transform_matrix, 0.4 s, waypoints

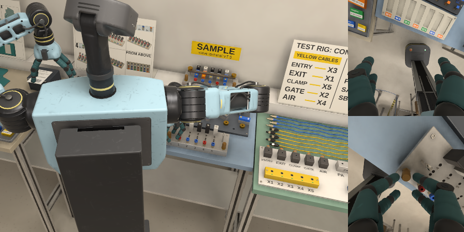R 325 -221 50, 0 0 -100, 35 -94 0, 22, tips 18 -19 131, 19 20 131, -19 19 131, -19 -19 131. L 362 204 341, 0 0 -100, 0 -100 0, 112, tips 19 66 131, 19 -66 131, -19 -66 131, -19 66 131. Base. Camera -620 -89 992, 75 -11 -66, -11 -99 4
right matrix: 0.938 0.348 0.004 0.325 0.348 -0.938 -0.001 -0.221 0.003 0.002 -1.000 0.050; gripper: 0.022; thumb: 0.018 -0.019 0.131; index: 0.019 0.020 0.131; middle: -0.019 0.019 0.131; ring: -0.019 -0.019 0.131
left matrix: 1.000 0.000 -0.001 0.362 0.000 -1.000 0.001 0.204 -0.001 -0.001 -1.000 0.341; gripper: 0.112; thumb: 0.019 0.066 0.131; index: 0.019 -0.066 0.131; middle: -0.019 -0.066 0.131; ring: -0.019 0.066 0.131
base: 0.000 0.000 0.000

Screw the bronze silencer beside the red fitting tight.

right matrix: 0.995 -0.100 0.001 0.324 -0.100 -0.995 -0.002 -0.213 0.001 0.002 -1.000 0.050; gripper: 0.000; thumb: 0.018 -0.010 0.129; index: 0.019 0.008 0.129; middle: -0.019 0.009 0.128; ring: -0.019 -0.008 0.129
left matrix: 1.000 0.000 0.000 0.362 0.000 -1.000 0.002 0.203 0.000 -0.002 -1.000 0.341
